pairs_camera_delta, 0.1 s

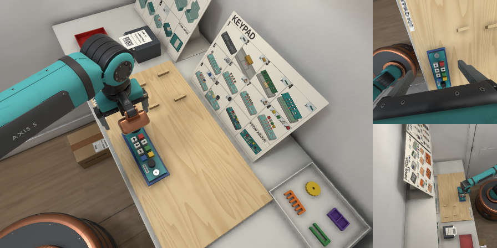R -175 -21 648, -7 48 87, 85 -42 30, 110. Camera 721, 7 -48 -87

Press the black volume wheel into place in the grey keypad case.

done
